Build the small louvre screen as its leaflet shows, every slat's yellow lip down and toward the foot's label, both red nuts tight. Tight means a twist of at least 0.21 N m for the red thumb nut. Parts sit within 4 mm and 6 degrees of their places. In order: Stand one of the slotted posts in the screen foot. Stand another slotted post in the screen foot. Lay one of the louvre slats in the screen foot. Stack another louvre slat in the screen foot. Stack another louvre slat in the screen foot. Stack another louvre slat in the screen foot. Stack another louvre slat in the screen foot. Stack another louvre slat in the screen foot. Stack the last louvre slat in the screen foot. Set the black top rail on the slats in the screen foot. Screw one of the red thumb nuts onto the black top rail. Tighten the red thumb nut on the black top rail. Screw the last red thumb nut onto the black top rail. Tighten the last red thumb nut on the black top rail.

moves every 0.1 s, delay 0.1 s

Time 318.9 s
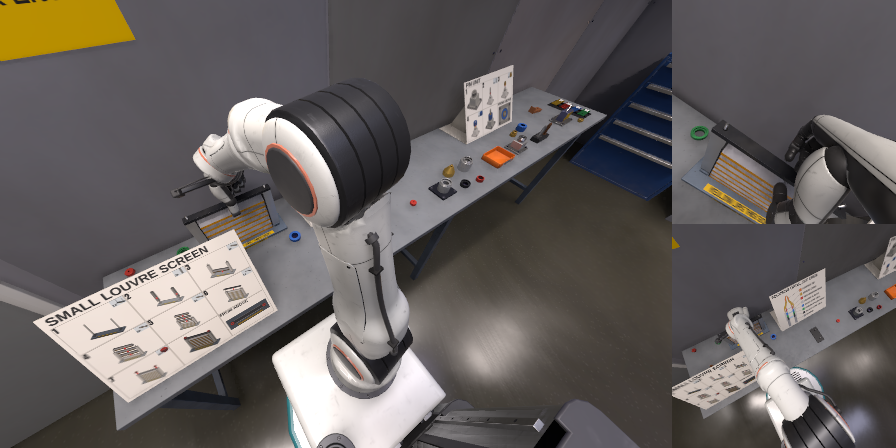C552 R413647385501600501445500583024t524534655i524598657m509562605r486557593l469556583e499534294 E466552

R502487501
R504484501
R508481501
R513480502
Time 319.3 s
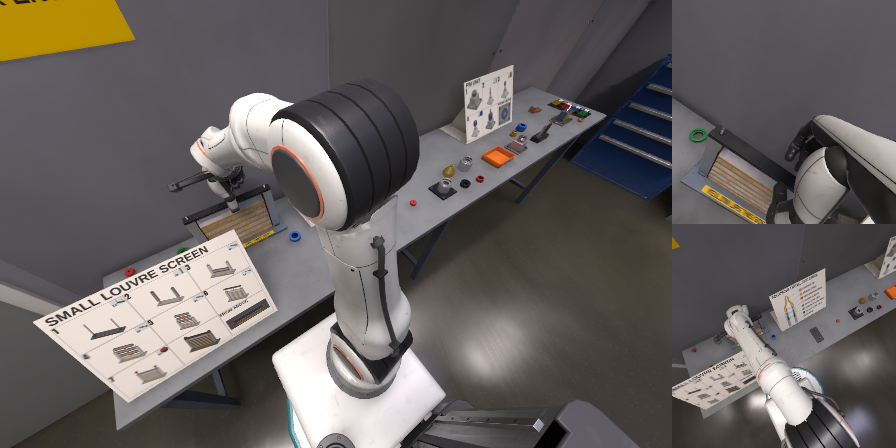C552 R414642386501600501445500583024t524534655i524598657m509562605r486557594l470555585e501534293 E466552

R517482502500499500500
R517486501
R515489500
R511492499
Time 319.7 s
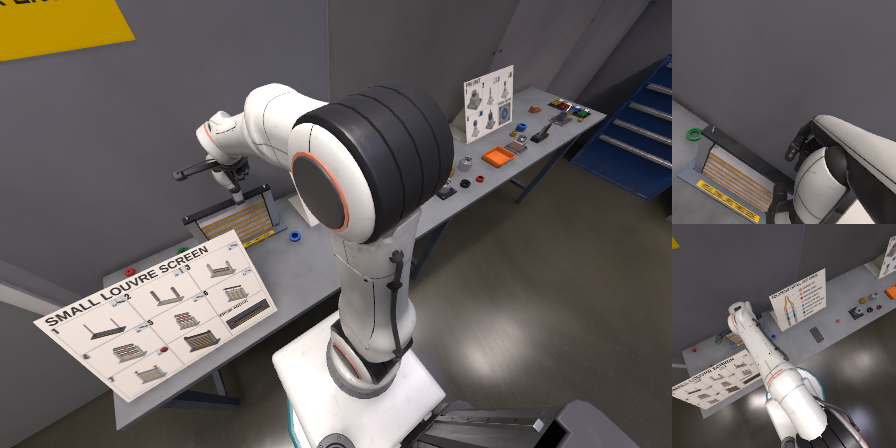C552 R421634387500600501444499583024t524534655i524598657m509562605r486557594l470555585e507532288 E466552

R507494500
R504496500
hold
R501500500500499500500
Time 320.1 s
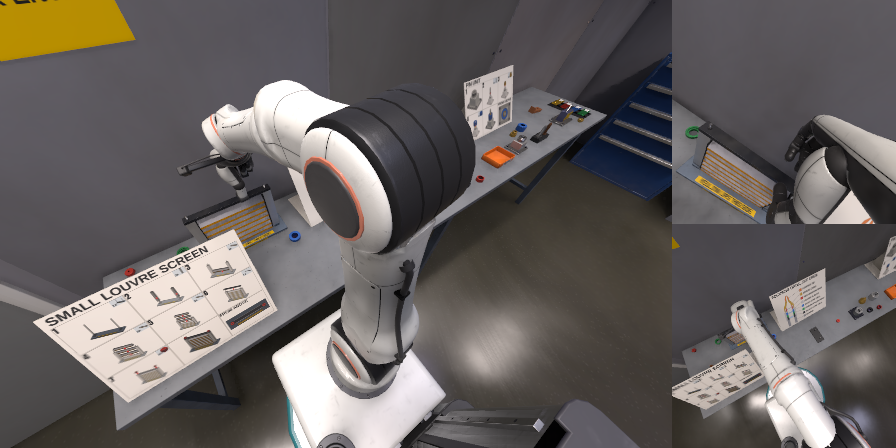C552 R423632387501600501444499583024t524534655i524598657m509562605r486557594l470555585e508532287 E466552

hold
hold
hold
Rt500500501i500502502m500500501
Rt500492511i499512513m499501516
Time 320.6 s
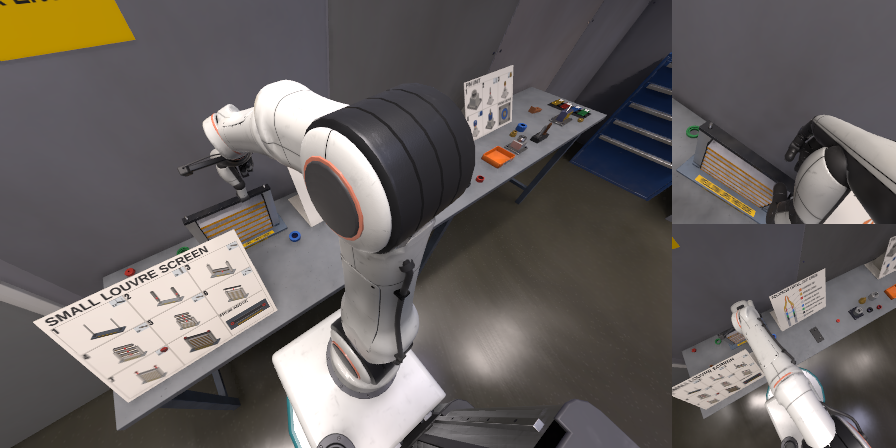C552 R424633387501600501443499582024t524534655i524598657m509562605r486557594l470555585e508532287 E466552

Rt500475521i501531521m498513545
Rt501460519i506541516m499554565
Rt500462507i509529505m501582550
Rt498478499i508511499m502569521
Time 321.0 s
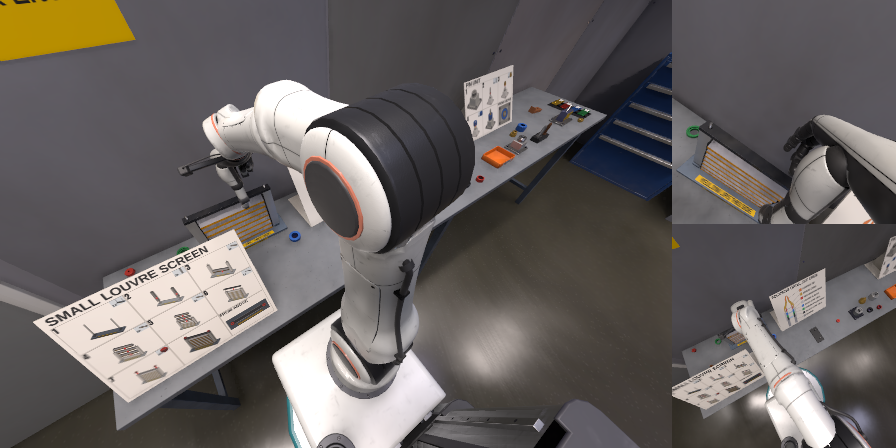C552 R423633387501600501443499582097t524500678i527640679m506596669r486557594l470555585e508532287 E466552

Rt497490498i505505499m502532502
Rm501510499
hold
R502499500t500506501i500498499m500494500
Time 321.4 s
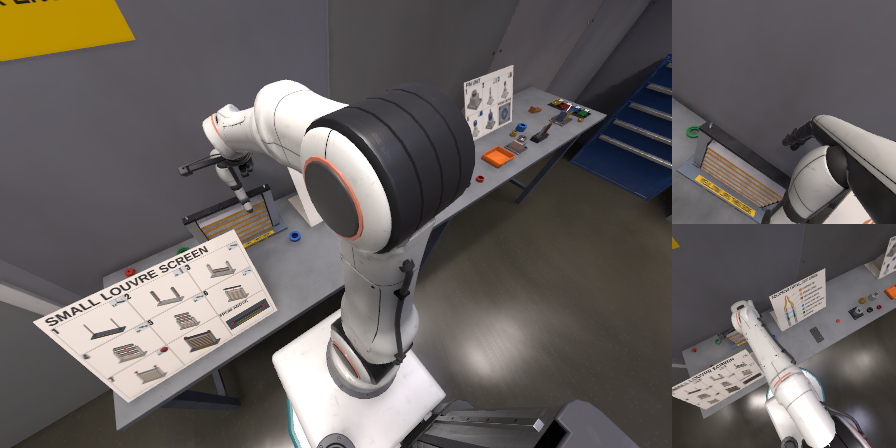C552 R423633387501600501443499582136t521485675i533646678m509649678r486557594l470555585e508532287 E466552

R505498500t500511501i500491500m500487500
R510498500t500515501i500491499m500487500
R517497500t500513500i501494498m500488500
R524495500t500513500i501493499m500487500
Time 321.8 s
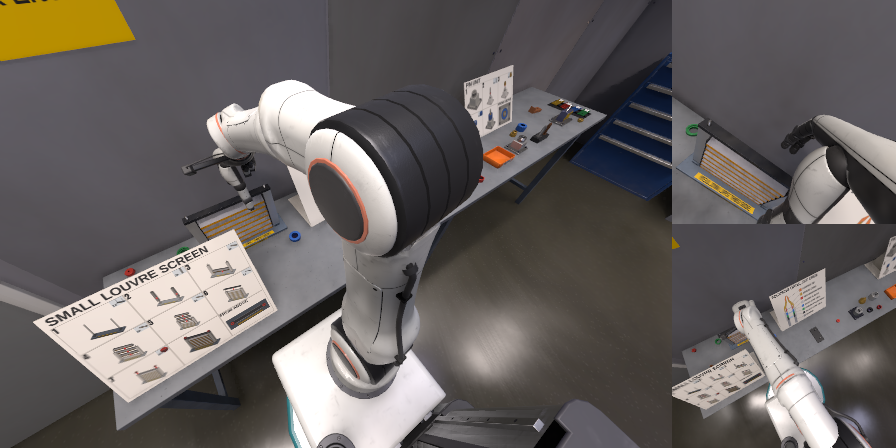C552 R428632387500600501443499582112t521501677i533634678m509633678r486557594l470555585e510532285 E466552

R530494499t500513500i500489500m500488500
R536494499t500513500i500487500m500488500
R542496498t500511500i500487500m500488500
R545498499t500510500i500487500m500488500
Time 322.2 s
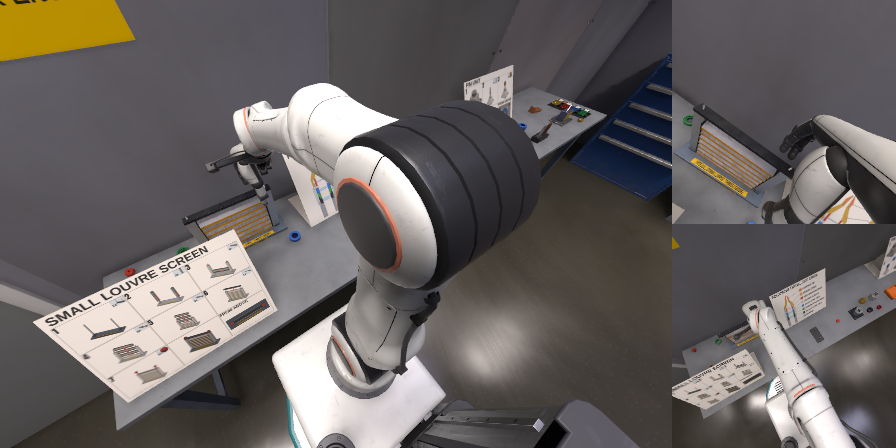C552 R440630387500600501443499582083t521515677i534621678m509619678r486557594l470555585e514531280 E466552

R544499503t500509500i500488500m500488500
R544501507t500509500i500488500m500488500
R544506510t500509500i500488500m500489500
R544511512t500509500i500489500m500495500
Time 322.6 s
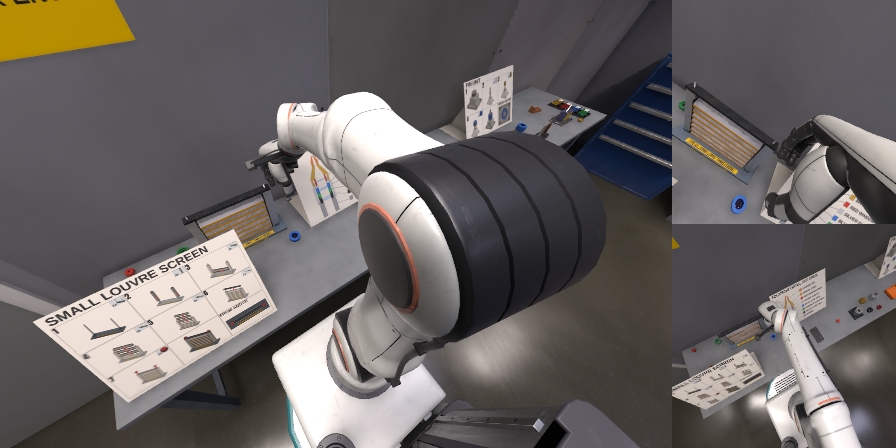C552 R459630389499600502443498582055t521527677i534605678m509602678r486557594l470555585e517532272 E466552

R543514513t500508500i500495500m500496500
R542515512t500503500i500497500
R541515513t500503500
R542514514i500498500m500499500r500500499l500500499
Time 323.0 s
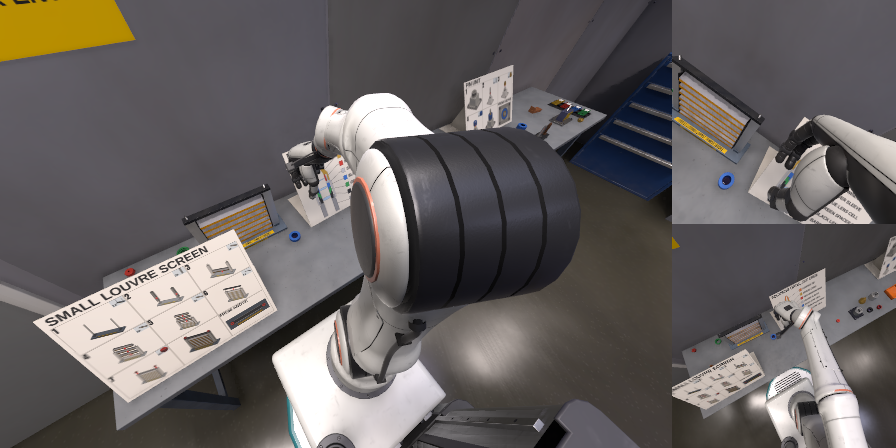C552 R478636394500600501443499582041t521535677i534597678m509597678r486557594l470555585e515531274 E466552

R542514514t500501500i500499500r500499500l500501500
R542514514t500501500l500500501
R543514514i500501500l500500501
R541514513
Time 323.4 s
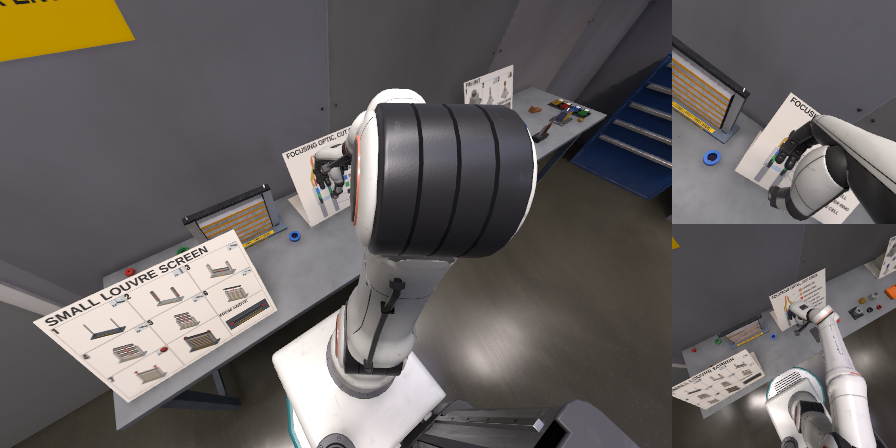C552 R496643400500600501443499582038t521536677i534596678m509596678r486557594l470555585e515531283 E466552

R539515512r500501500
R540516512
R540516513
R540515514
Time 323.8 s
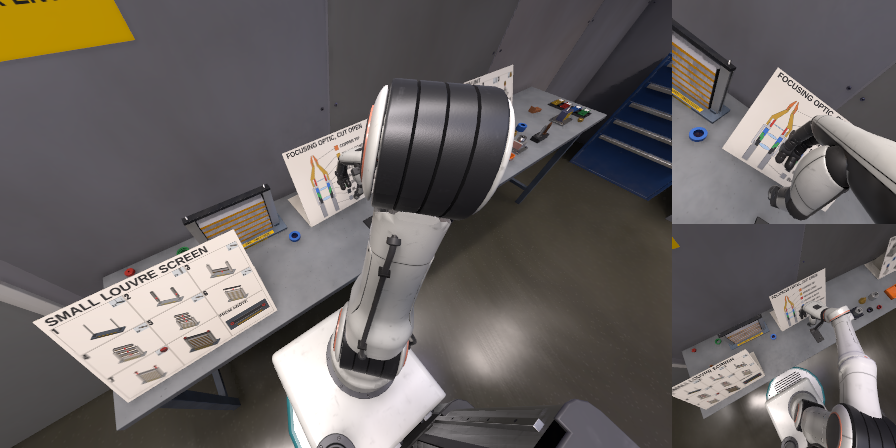C552 R516650407500600501443499582038t521537677i534596678m509596678r486557594l469555585e519533296 E466552

R540514514
R539513513
R540512511
R540512510
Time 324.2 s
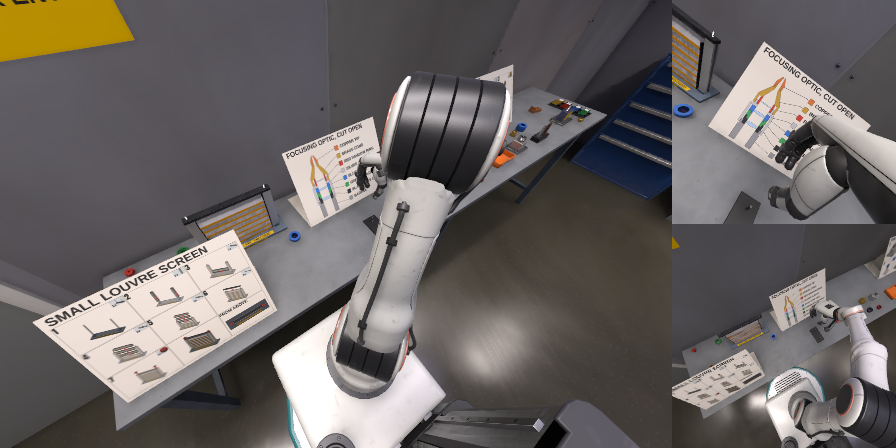C552 R532656412500600501443499582038t521537677i534596678m509596678r486557594l469555585e524536305 E466552

R540513511
R540515513
R541516514
R542516514
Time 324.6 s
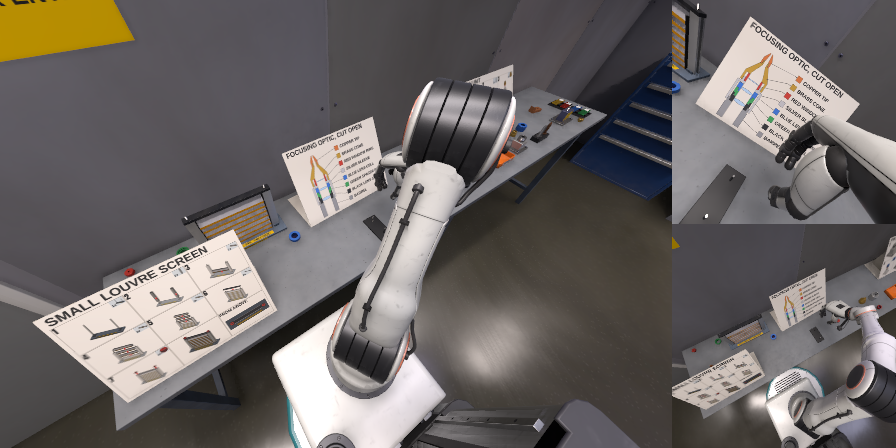C552 R550662418500600501443499582038t521537677i534596678m509596678r486557594l469555585e533541315 E466552

R541514513
R540514512
R538518512
R533522511
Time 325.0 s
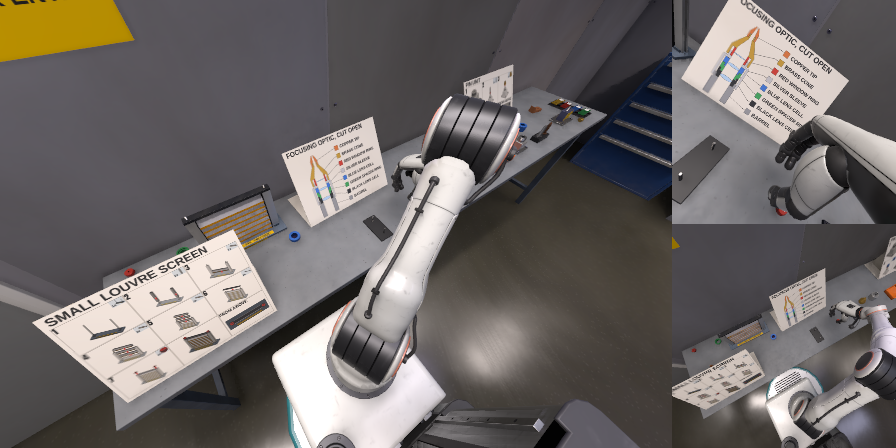C552 R570671425500600500443499582038t521537677i534596678m509596678r486557594l469555585e546553327 E466552

R527524509
R522523508
R515520507
R510516504
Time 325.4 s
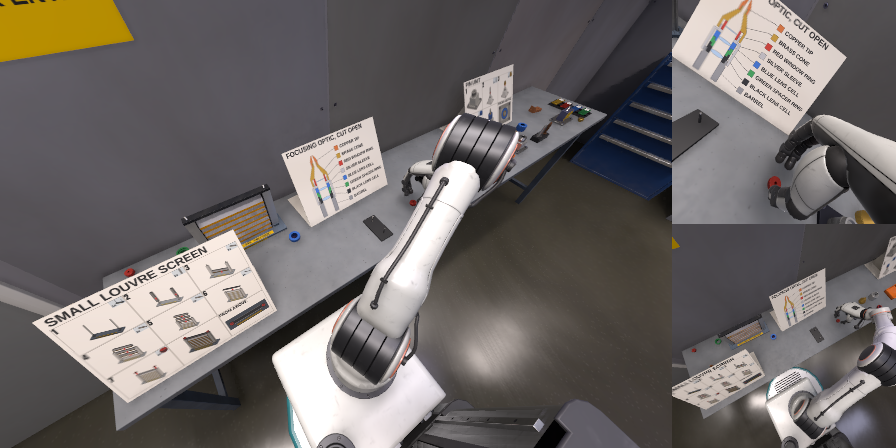C552 R580681429500600500443500582038t521537677i534596678m509596678r486557594l469555585e553563333 E466552

R505510502
R502505501
R500501501
hold
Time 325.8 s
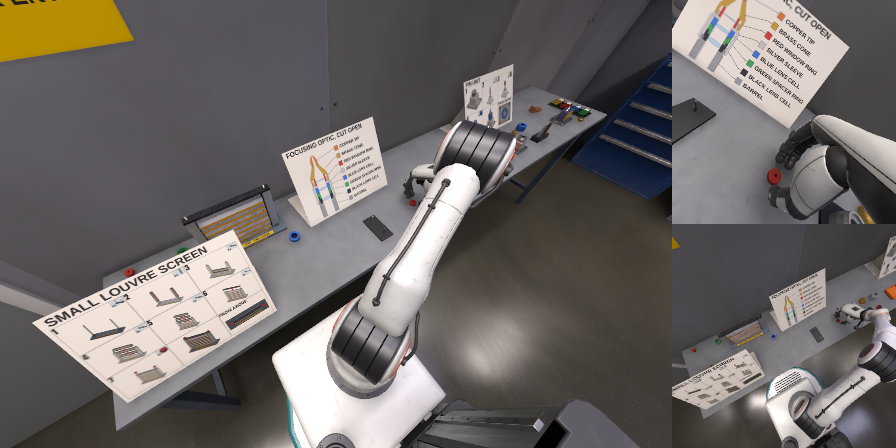C552 R582685430500600501443499582038t521537677i534596678m509596678r486557594l469555585e555565334 E466552

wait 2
R499499499
hold
R498499499
R497499499
R498499499
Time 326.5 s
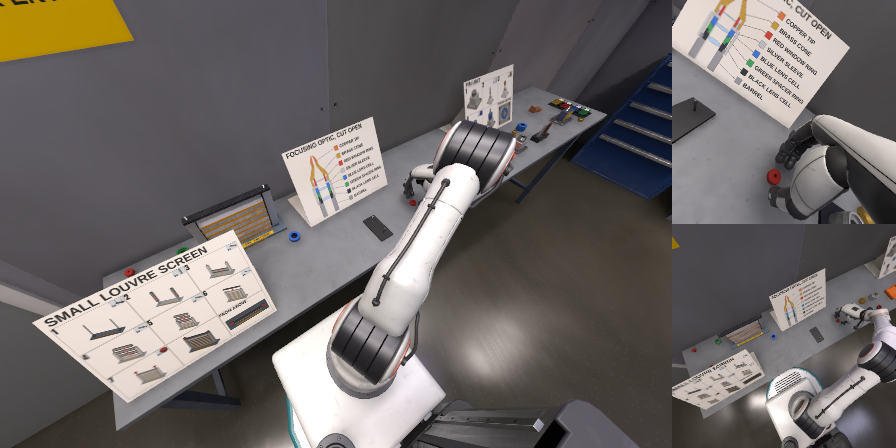C552 R582685430500600501443499582038t521537677i534596678m509596678r486557594l469555585e555565334 E466552

hold
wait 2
R499500499
R499502499
R498505499
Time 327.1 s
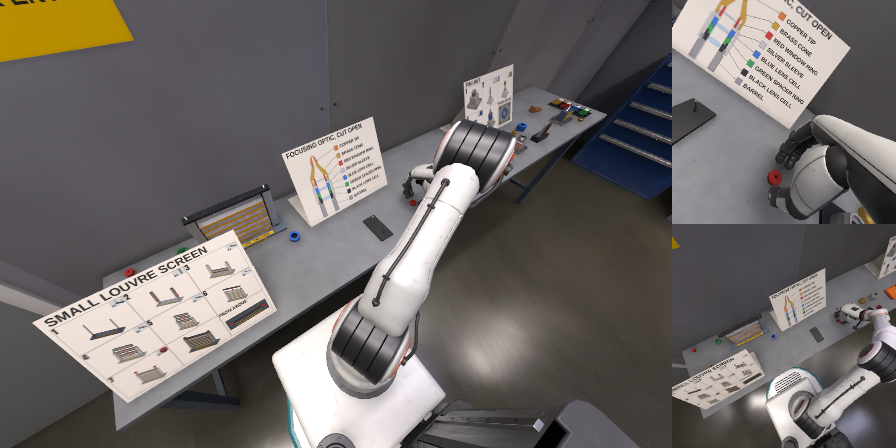C552 R581685430500600501443499582038t521537677i534596678m509596678r486557594l469555585e554564334 E466552

R499506499
R499506500
R499506500
R499506499
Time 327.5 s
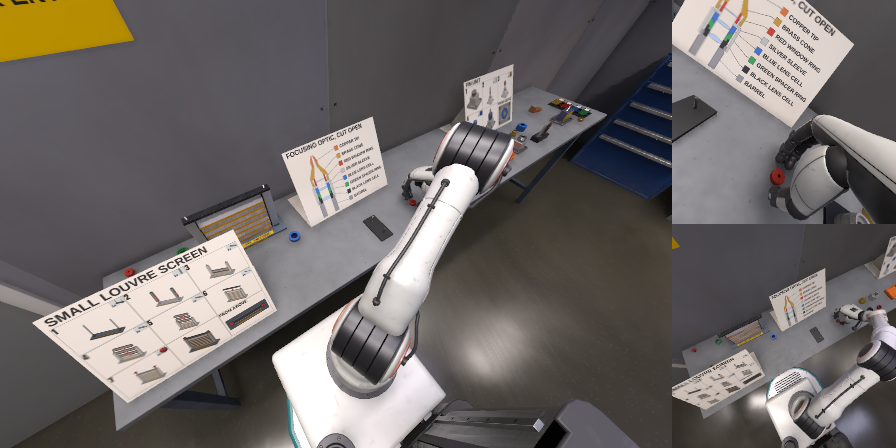C552 R581688430500600501443499582038t521537677i534596678m509596678r486557594l469555585e555566335 E466552

hold
R499501499
hold
hold
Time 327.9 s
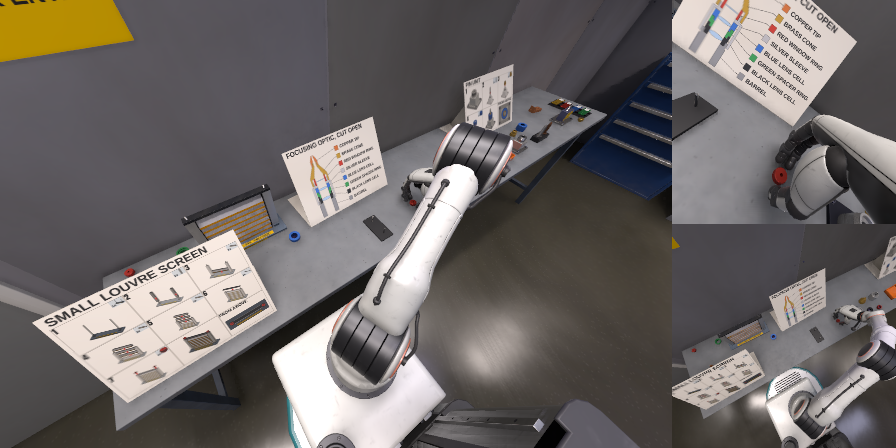C552 R581690430500600501443499582038t521537677i534596678m509596678r486557594l469555585e555567336 E466552

hold
Rt500505500i500495500m500496500
hold
Rt500505500i500495500m500495500
Rt500504500i500495500m500496500
Rt500504500i500495500m500496500
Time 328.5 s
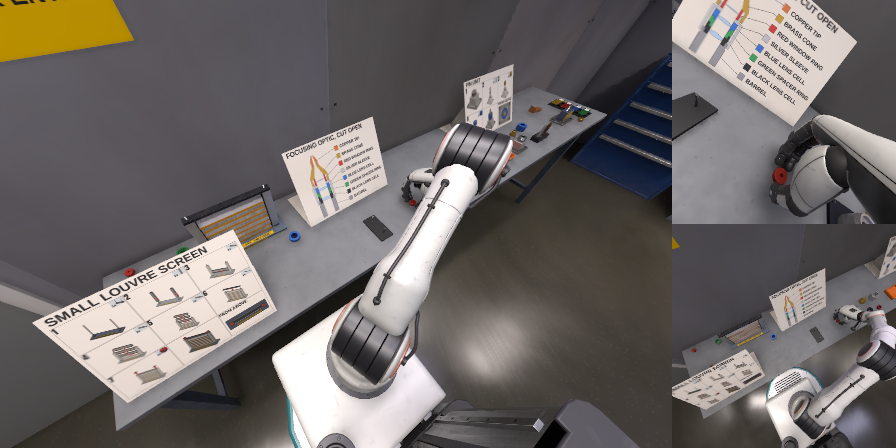C552 R581690430500600501443499582028t521542677i534591678m509591678r486557594l469555585e555567336 E466552

Rt500504500i500495500m500495500
Rt500505500i500495500m500495500
Rt500499500i500495500m500501500
Rt500505498i499498499m500498499r500500499l501500499
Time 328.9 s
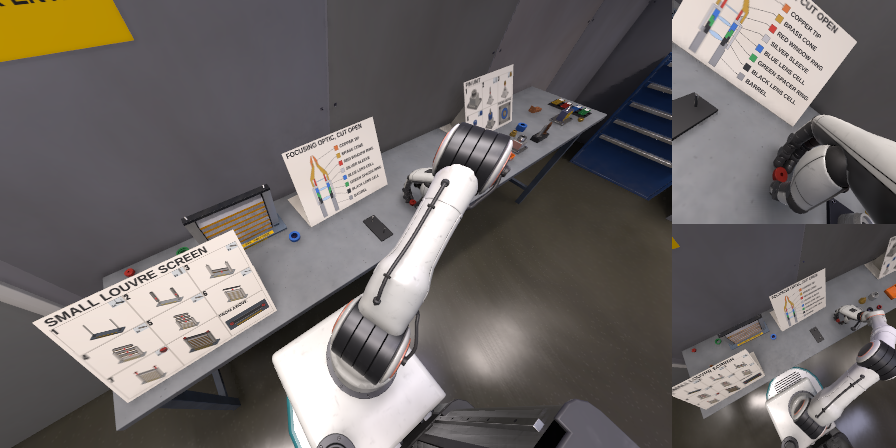C552 R581689430500600501443499582021t522545677i534585678m509588678r486557594l469555585e555567336 E466552

Rt501512496i499497498m500495497r500500496l501501497
Rt501515496i499496498m500494498l501501496
Rt501513497r500500496l501501496
Rt501512497r500500496l501501496
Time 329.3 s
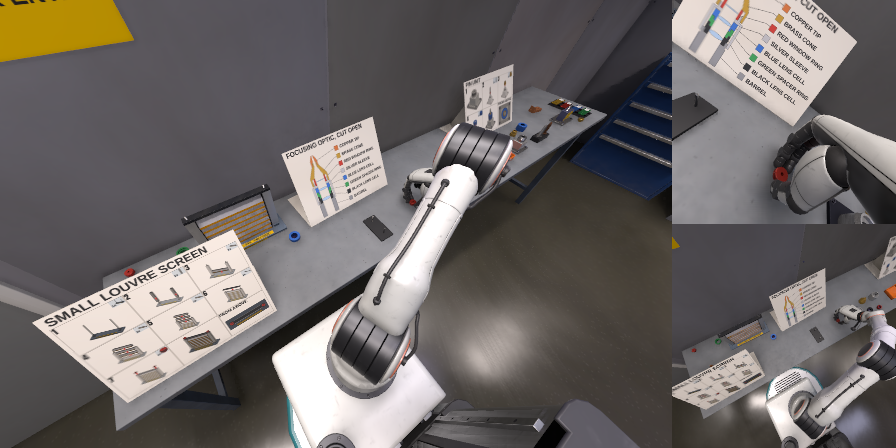C552 R581690430500600501443499582019t522546676i534586678m509588678r486557590l470556581e555567336 E466552

Ri499494498r500500496
Rm500493497r500501496l500501497
Rr500501496l500500497
Rr499501496l500501497
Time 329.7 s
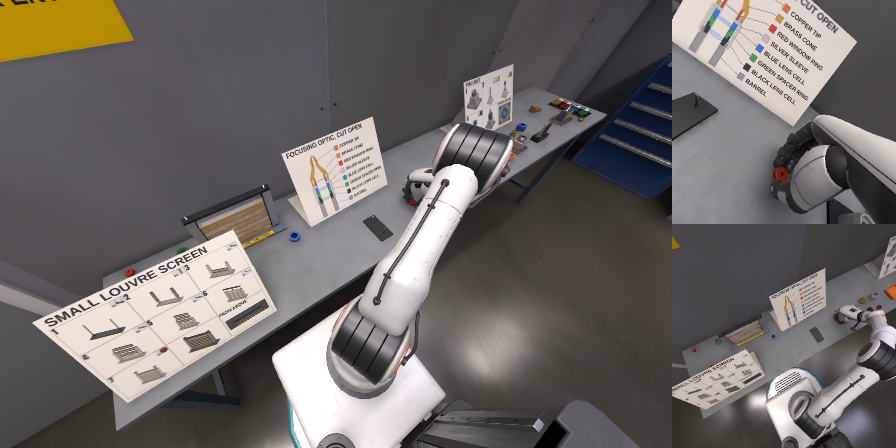C552 R581690430500600501443499582019t522546676i534585678m509588678r486558585l470558577e555567336 E466552

hold
Rr499501497l500501497
hold
R500497499r500502498l500501498
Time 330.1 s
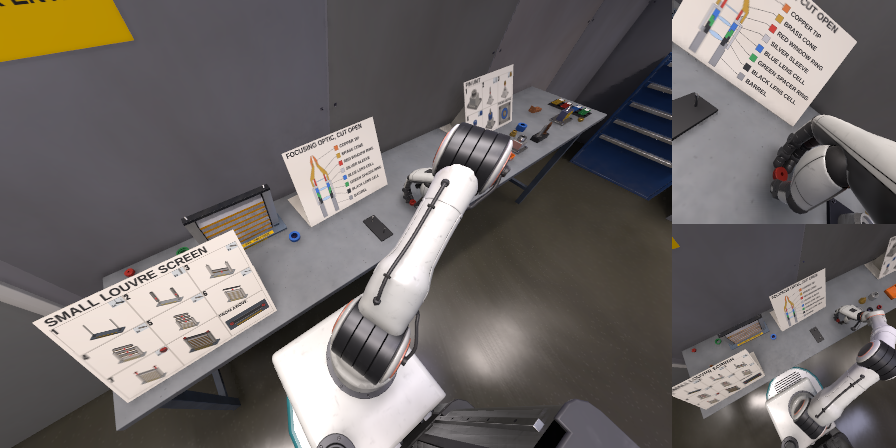C552 R581690430500600501443499582019t522546676i534585678m509588678r486559581l469559573e555567336 E466552

R499496499
R499495499
R499494499r500502499
R499493500
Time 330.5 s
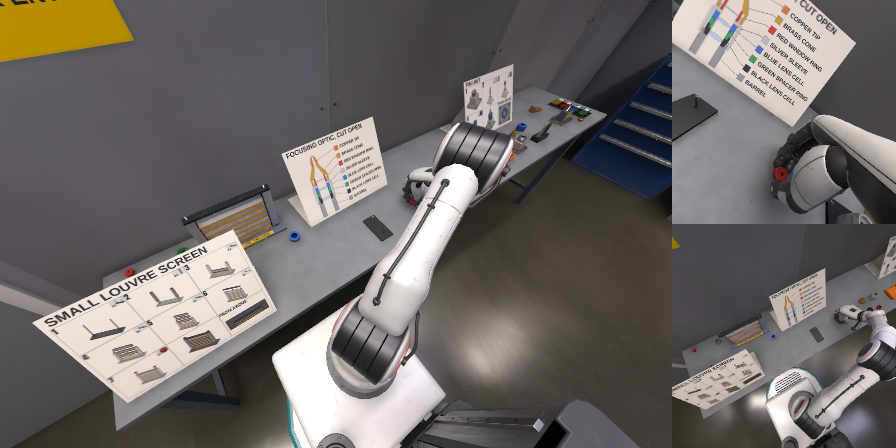C552 R581688430500600501443499582019t522546676i534585678m509588678r486560580l469560572e555566335 E466552

R499493500
R500494499
hold
R500498499
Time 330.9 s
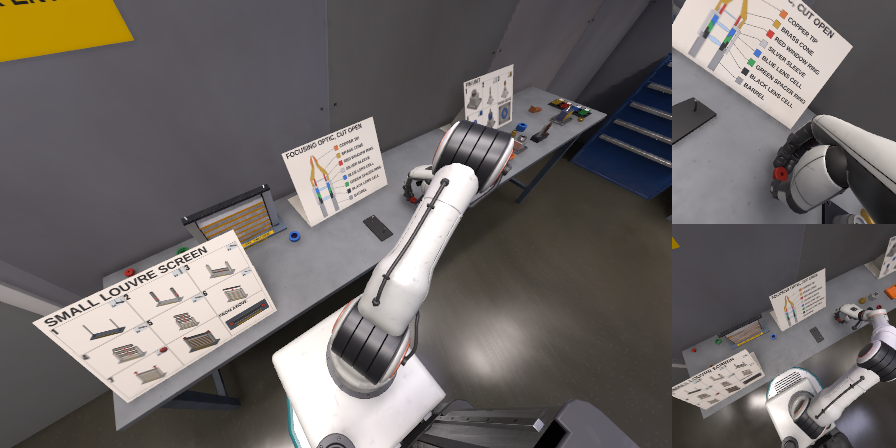C552 R581686430500600501443499582019t522546676i534585678m509588678r486562579l469560572e554565334 E466552

hold
hold
R499496499
R498492499
R495487498500498500500
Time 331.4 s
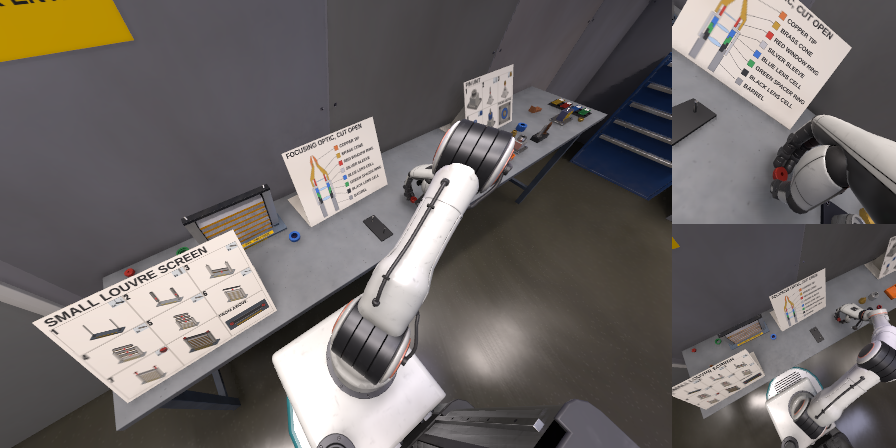C552 R581685430500600501443499582019t522546676i534585678m509588678r486562579l469560572e554565334 E466552

R491482497500497500500
R484477496499496500500
R478474495499493500500
R471474493500490500500
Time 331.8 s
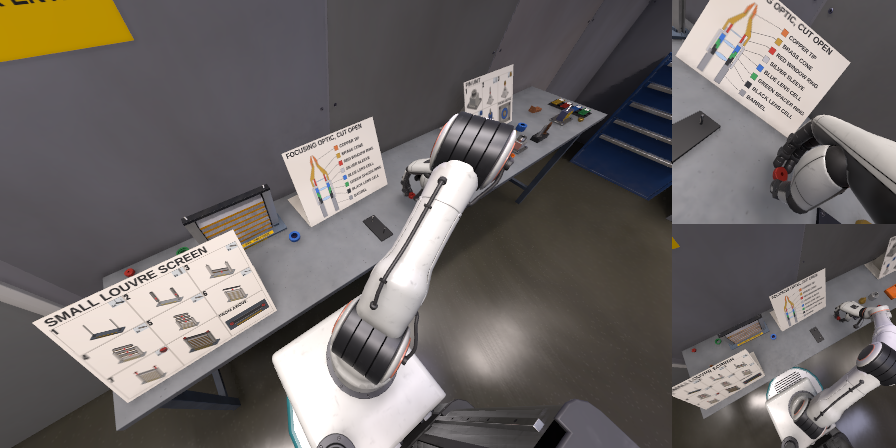C552 R576676429501600501439500579019t522546676i534585678m509588678r486562579l469560572e551560332 E466552

R464475490500489500500t501514496m499492497
R458475489499487501500t501516496i498493498
R455476489499486501500t501516495m499491497
R454477490499485501500
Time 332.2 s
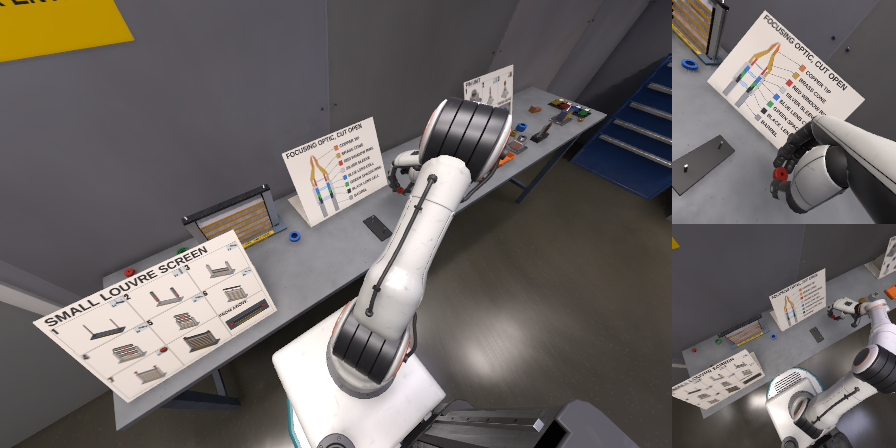C552 R559666425501600502425500567018t522547676i534585678m509588678r486562579l469560572e544553328 E466552

R452476490499485501500i499492497
R453477491499485501500
R455479492499486501500
R454479491499486501500
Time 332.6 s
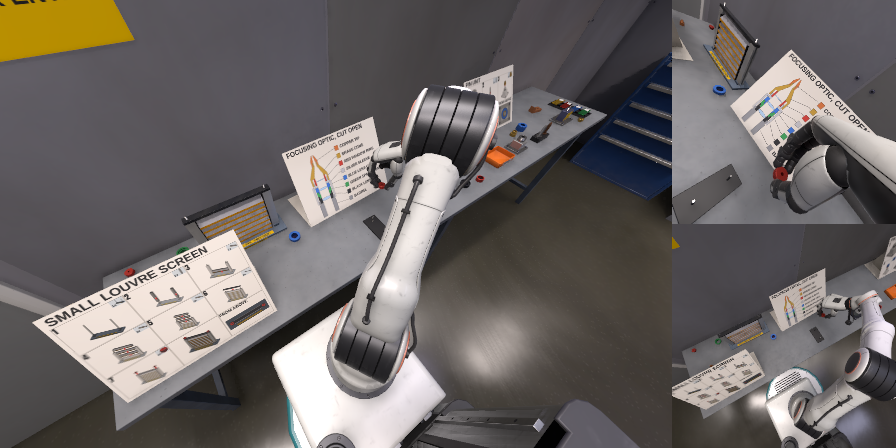C552 R539656421501600502413500548018t522547676i534585677m508587678r486562579l469560572e535547324 E466552

R453479490499485501500
R455479489499485501500
R456478489499485501500
R454478489499485501500
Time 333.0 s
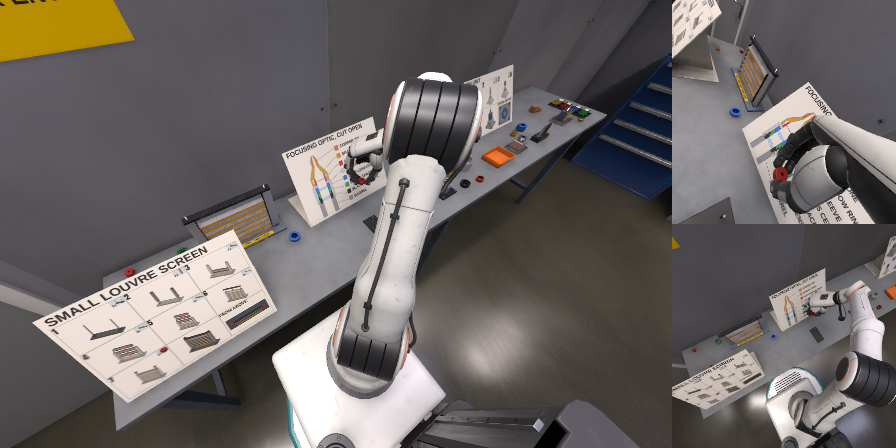C552 R517645416501600502403500525018t522547676i534585677m508587678r486562579l469560572e526542319 E466552

R452478489499485501500
R451480491499484501500
R452483492499483501500
R452485493499483501500
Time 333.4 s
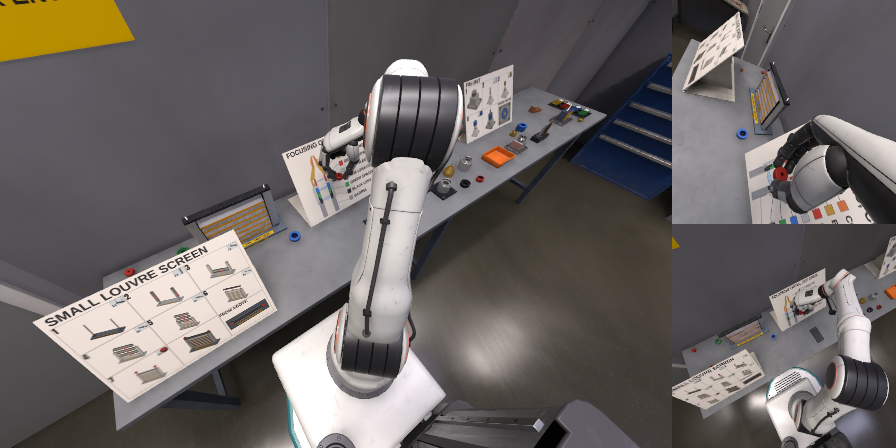C552 R498638413501600502400501504018t522547676i534585677m508587678r486562579l469560572e520541318 E466552

R452486493499483501500
R453487491499483501500
R455488490499483501500
R455487490499484501500
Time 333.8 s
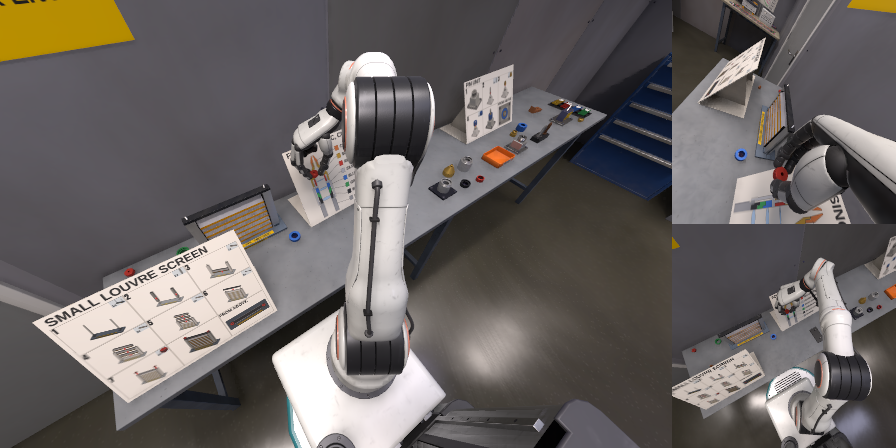C552 R477632409500600501403501478018t522547676i534585677m508587678r486562579l469560572e514542320 E466552

R454486490499484501500
R453486490500483501500
R452486490500483501500
R455488491499484501500
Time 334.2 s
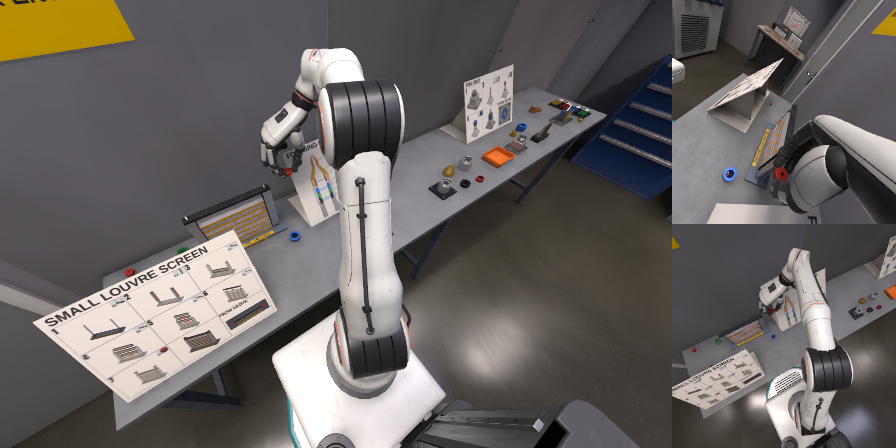C552 R454625404500600501413500450018t522547676i534585677m508587678r486562579l469560572e504546325 E466552

R461491492499486501500
R469497494500489501500
R478502496500492501500
R487506498499495500500
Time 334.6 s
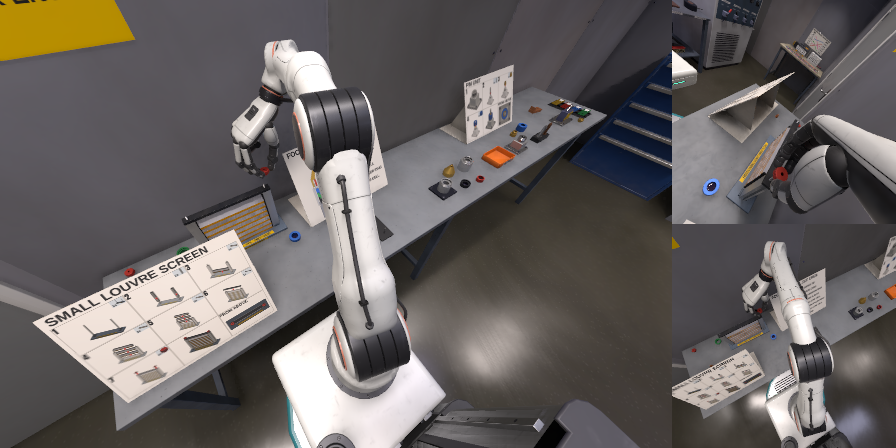C552 R441624401499600501423500436018t522547676i534585677m508587678r486562579l469560572e498549329 E466552

R493508499t500516495i499493498m500491496
R497508499500499501500
R500507499
hold
